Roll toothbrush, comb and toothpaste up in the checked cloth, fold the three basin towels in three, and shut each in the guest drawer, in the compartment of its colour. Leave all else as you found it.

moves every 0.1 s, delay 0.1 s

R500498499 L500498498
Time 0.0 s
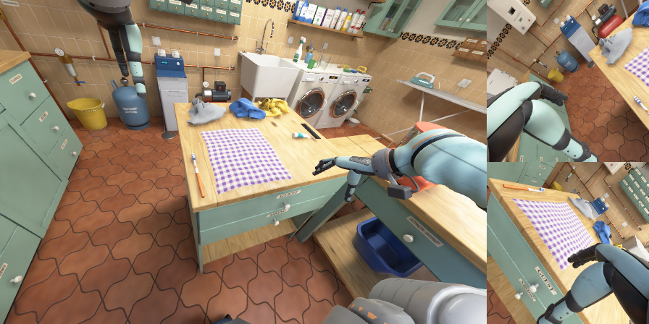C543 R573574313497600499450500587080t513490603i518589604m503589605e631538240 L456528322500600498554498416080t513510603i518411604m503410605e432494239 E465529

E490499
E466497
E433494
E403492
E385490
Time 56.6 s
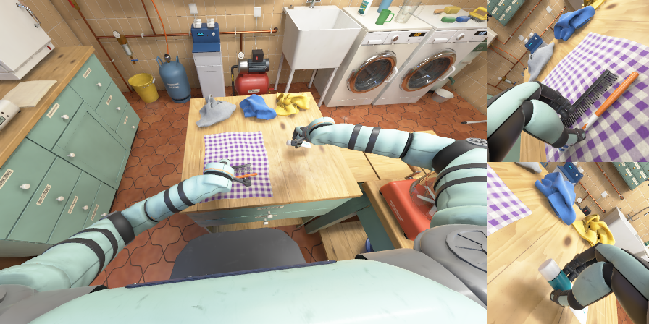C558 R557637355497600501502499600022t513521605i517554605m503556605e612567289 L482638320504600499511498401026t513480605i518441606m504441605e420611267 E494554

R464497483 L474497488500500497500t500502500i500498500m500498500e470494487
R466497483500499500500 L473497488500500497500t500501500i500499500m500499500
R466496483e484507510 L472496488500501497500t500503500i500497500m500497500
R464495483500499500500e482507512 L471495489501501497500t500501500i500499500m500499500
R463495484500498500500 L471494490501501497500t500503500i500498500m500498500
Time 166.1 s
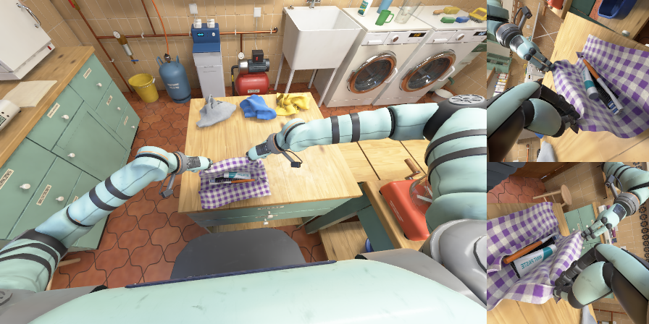C558 R514624332489593536402495481000t513527603i518536603m504534603e601553302 L466624325492591541404503474000t511458601i519456605m506454606e390599256 E494554

hold
R501502492503501500500 L501501494503501501500
R502503487505502501500 L502503489506502501500
R503502486506502502500 L502503488506502501500
R504503487506502501500 L502503488506502501500i496523487
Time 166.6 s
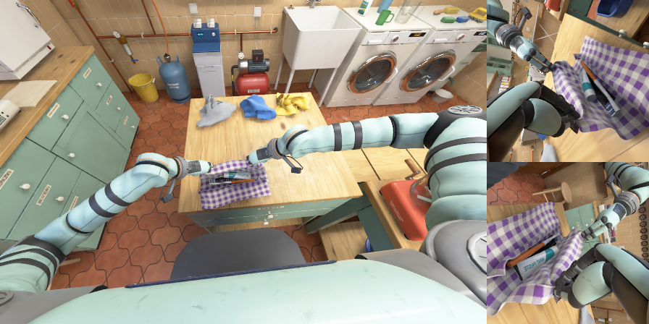C558 R514626328489591541402495483000t513527603i518536603m504534603e603557300 L466625322492589546403504476000t511458601i519456605m506454606e390600253 E494554

R503503488506502501500 L503504488506502501500t507476484m498515491
R503504489506502502500e508518488 L503505489506502502500
R503506490506502502500 L502506490506501502500
R503507491506501501500 L501507490506500501500
R503508491507500501500 L501507491506500501500e505508480
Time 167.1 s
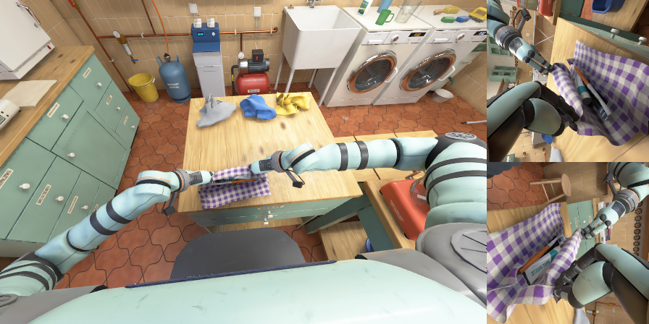C558 R516628323488585551401495486000t513527603i518537604m504534603e608568293 L468627316491583556402504479000t510455600i518459604m505452607e390604245 E494554

R502508490507500501500 L501507491506500501500e506508481
R502508490506500501500 L501507491506500501500e505507481
R502508490506500501500 L501508491506500501500m499516491
R502510491506500501500 L501510492506500501500
R502513492506500501500 L501512493506500501500
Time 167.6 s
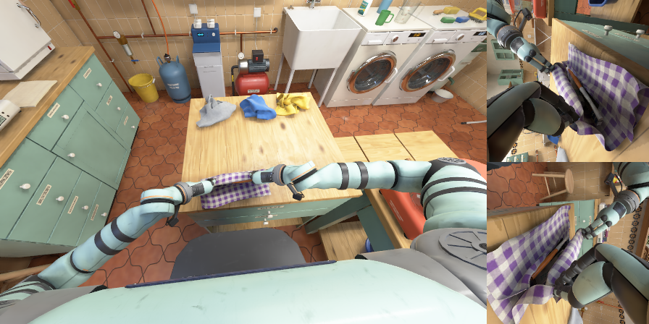C558 R517634318487578561401495485000t513527603i518537604m504534603e611578285 L468632312490576565402505480000t510455600i518459604m505452607e393608235 E494554

R502513492506500501500 L501512493506500501500
R502512492505500501500 L500512493505500501500
R502510494 L499510496503500501500
R501509497501500500500 L499509499
R500509498 L499508500
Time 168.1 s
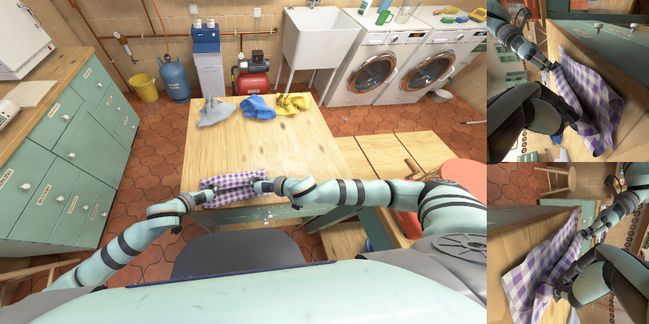C558 R517641315485573567401494485000t513527603i518537604m504534603e611587277 L469639310489570571402505480000t511455600i518459604m506452607e395610226 E494554

R500508498 L499506499
L499503499
hold
hold
hold
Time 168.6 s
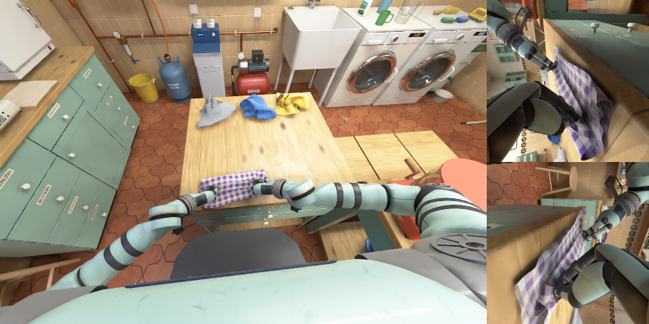C558 R517644315485573567401494485000t513527603i518537604m504534603e611590275 L469641310489570571402505480000t511455600i518459604m506452607e396611226 E494554

hold
hold
hold
hold
hold
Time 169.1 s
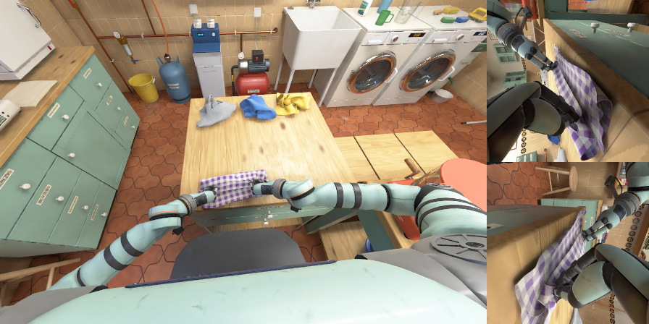C558 R517644315485573567401494485000t513527603i518537604m504534603e611590275 L469641310489570571402505480000t511455600i518459604m506452607e396611226 E494554

hold
hold
hold
hold
hold
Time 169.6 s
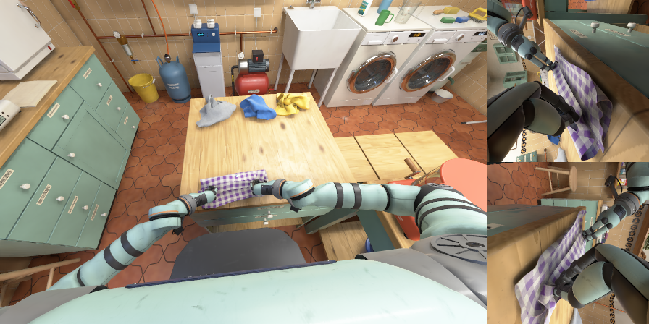C558 R517644315485573567401494485000t513527603i518537604m504534603e611590275 L469641310489570571402505480000t511455600i518459604m506452607e396611226 E494554

R499499502497500499500 L501500501497500500500
R498500504495500499500t504532484i496479486m501492494 L502500503495500499500t506478486
R499499503496500499500t503526489i498486492m500497497 L501499503496500499500t505486492i498513493m498512493
Rt501515497i499499498m500505500 L500499501497500500500t503500500i499503498m498506496
R500497500498500500500t500501501i500513502m499515502 L500498500t503519505i500490501m498497498
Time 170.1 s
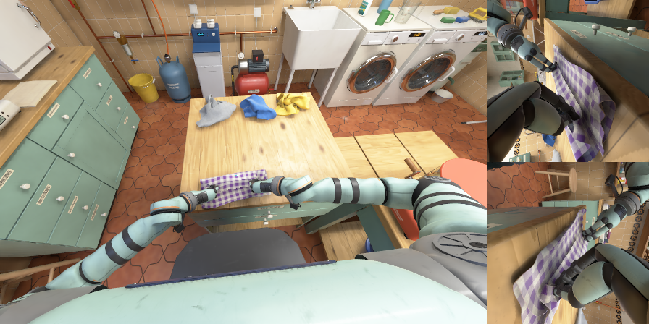C558 R517644316486576563401495485000t513527604i517538604m504535603e610588278 L469642311490574567402504480000t509454599i518459604m504451608e396611229 E494554

Rt499504501i500509501m499512502 L500497499499500500500t504516505i500493501m500503497
R499498499499500500500t499496501i500514500m499516501 Lt506524506i500487501m500498497
R499498499499500499500t499499500i500505500m500506500 L500498499499500499500t507521506i500489502m500501498
Rt500493500i500508500m500507500 L500498500t502512502i500491501m500493500
R500497499498500500500t500497500i500501501m500501501 L499497500498500500500t499502500i500498501m500497501
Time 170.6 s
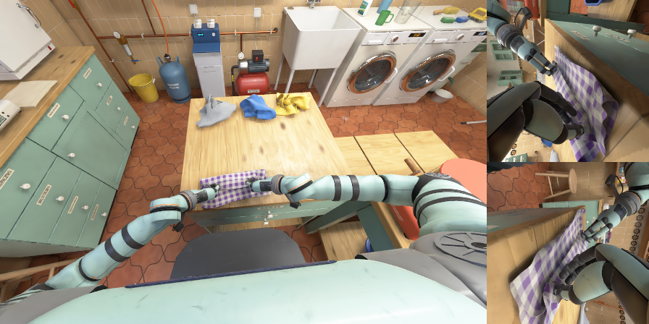C558 R517644316487578561401495485011t512528605i517552605m503553605e609586280 L469642311490575565402505480015t514476605i518447605m503449605e395610230 E494554

R501493500493500499500t500492500i500506500m500506500 L498492499495500499500t498503499i500495500m500492501
R502489501489500498500t500497500i500501500m500502500 L498488500491500498500t499499499i500500499m500498500
R503487501487500497500t500493500i500507500m500507500 L498487500489500498500t499505500i500495500m500494500
R503487501487500497500t500493500i500507500m500506500 L497487499489500498500t500505500i500494500m500494500
R504488502487500498500 L495488499489500498500
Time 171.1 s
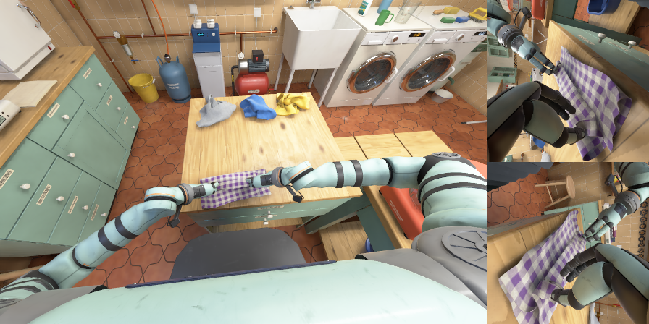C558 R518640316489588547401495486024t512521605i517558605m503559605e609577287 L468638311492584554402504479025t513480605i518442605m503442605e392607236 E494554

R506489504486500498500 L492490499489500498500
R507489505487500497500 L491491500489500498500
R507490505487499497500 L490491500489500498500t500501500
R507492505486499497500 L490491500489500498500
R508492506487500497500 L491492501489500497500
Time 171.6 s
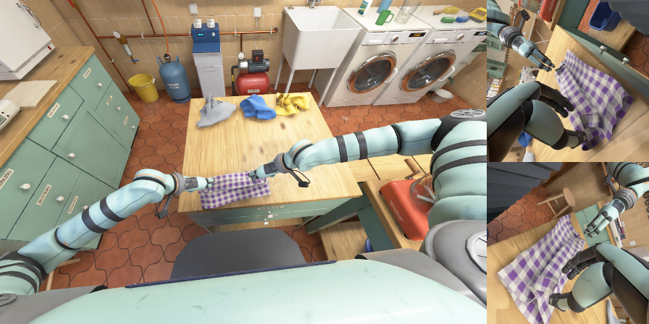C558 R521635318493597524401496486034t512516605i517563605m503562605e606558298 L464634311495594535402503478033t513483605i518437606m503437606e385599245 E494554

R508492507488501497500 L491491501488500497500e492486512
R507492506488501497500e493488505 L492490500489500498500
R504494502492500499500e499499501 L496493499494500499500
Re500502500 L499497499
hold
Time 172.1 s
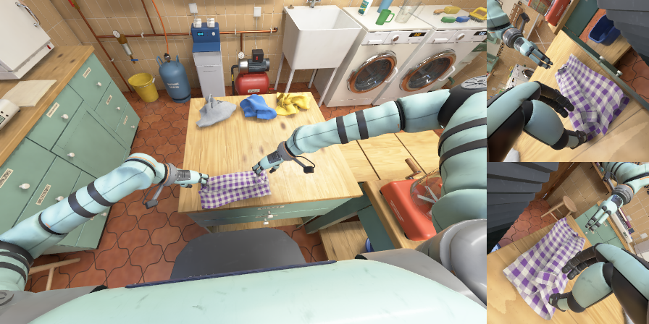C558 R525632320496600505401497488034t512516605i517563605m503562605e601545303 L460631311498598518403502478034t513484605i518437606m503437606e382592251 E494554

hold
hold
hold
R500499500 L500500500
hold
R500499499
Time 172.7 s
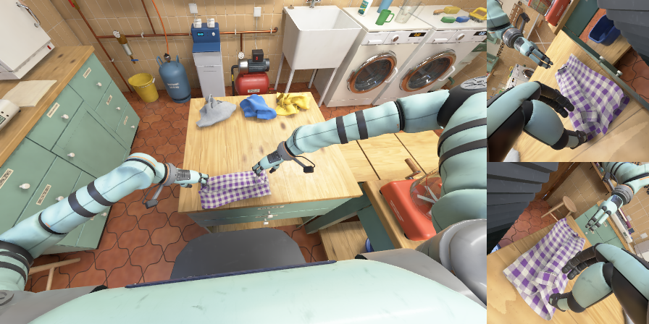C558 R525632320496600505401497488034t512516605i517563605m503562605e601545303 L460631311498598519403502478034t513484605i518437606m503437606e382592251 E494554

hold
hold
R501500498500492499500m500501500 L501500498499506500500
R501501497500484499500t500499500i500501500m500502500 L501502498498511500500
R501502497499482499500 L501502498498512501500
R501502498499482499500t500498500i500502500 L501502498498512501500
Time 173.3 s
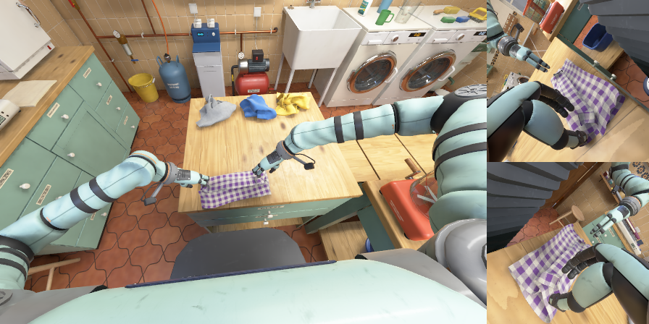C558 R525633320497600504404498473035t512516605i517563605m503564605e601549303 L461632311500599517401502488034t513484605i518437606m503437606e381591253 E494554

R501501498500481499500m500501500 L501502497497512500500
R502501497500481499500m500501500 L501501497497513500500
R502501496499482499500 L501501497498512500500
R502502496499482499500t501498500i500501500m500501500e487504507 L501502497498512500500
R502502497500482499500m500501500 L501502498498513501500
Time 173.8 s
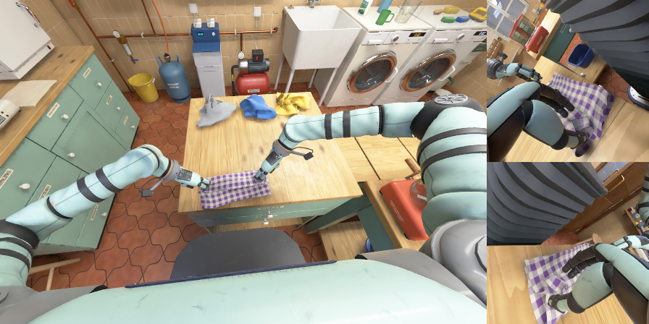C558 R525634320497600501420499440038t512514605i517565605m503565605e598555304 L462634310503599512401501512034t513484605i518437606m503437606e383589258 E494554

R502502497500482498500i500502500m500502500 L501502498497512501500
R501502497500482498500 L501501498497512500500
R501501498500482499500t500498500i500502500 L501501498498512500500
R502501497499482499500m500501500 L501502497498512501500
R502501496499482498500m500501500 L501501497498512501500
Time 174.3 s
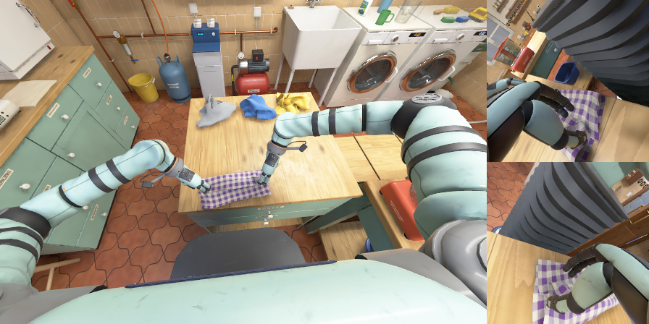C558 R525636319499600500446500416042t513512605i518567605m503567605e591557308 L463636308504600507406501535034t513484605i518437606m503437606e386588264 E494554

R502501497500482498500i500501500m500501500 L501501498498512500500
R501501497500482499500t500499500i500502500m500502500 L501501498498512500500t500501500
R501501497500482499500e483499506 L502501498497512501500
R502501497500482498500t500498500 L502502497497512501500
R502501497500482498500 L502502497498512501500
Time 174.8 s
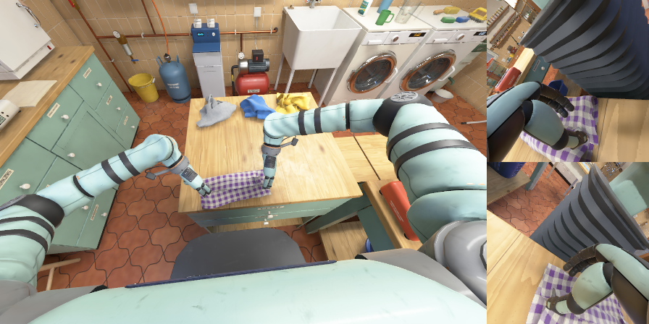C558 R525638319501600499478500402046t513511605i518569605m503569605e583558311 L464638307504600501417503556034t513484605i518437606m503437606e390587271 E494554

R502502496499483499500 L502502497498512501500
R502506498499490499500 L501505498499507500500
R501510499 L501510498500502500500
R500512498501499500500 L501512499
R500511498 L500512500
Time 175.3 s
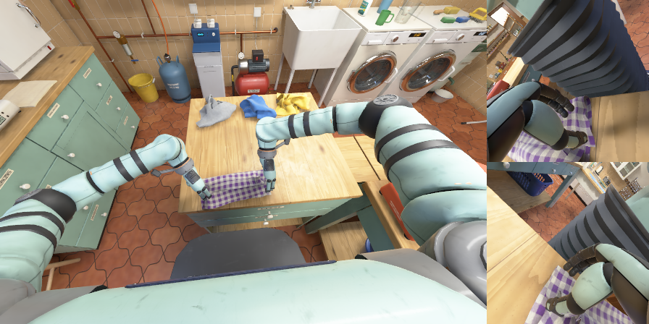C558 R525642318503600498498498400047t513509605i518569605m503569605e577560312 L465642306504600498426504567034t513484605i518437606m503437606e394588274 E494554

R500508498 L500509499
R501505499 L501506499
R501504499 L501505499
R500504499 L500505499
hold
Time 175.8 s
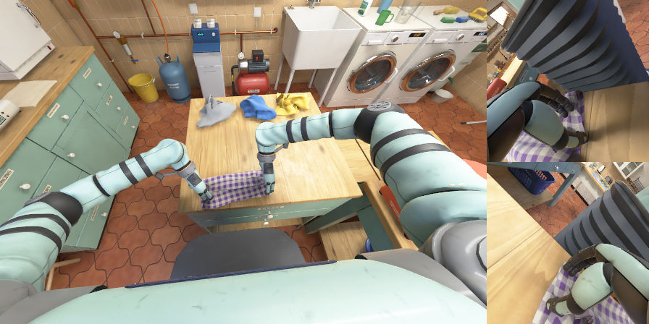C558 R525647318503600499498499400047t513509605i518569605m503569605e576564312 L465647306504600498426504567034t513484605i518437606m503437606e395591274 E494554

L499502498
hold
hold
R500499498t500502500i500498500m500498500 L500502499t501499500i500501500m500501500
R500498497t500509500i500494500m500497500 L501502498t501493499i500505499m500503499
R500498497t501522496i500486498m500493498 L502502498t502483496i499511497m500506498
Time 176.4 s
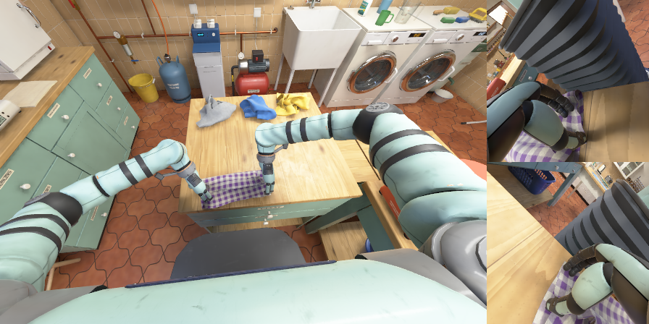C558 R525647318503600499498499400047t513509605i518569605m503569605e576564312 L465647306503600499426503567034t512484604i518437606m503437606e395591274 E494554

R500499496t503534490i500478495m500488497 L503503498t503472492i499517495m501509497
R501499496t504535486i499477493m500485496 L502502497t504467486i499521492m501512496
R501498496t502523491i499483495m500488498 L502500497t503475489i500517494m501511497
R501498496t498481507i500510504m500501503 Lt502485493i500512496
R501499496t498480509i501508504m500504504 L501498498t502486494m500504500
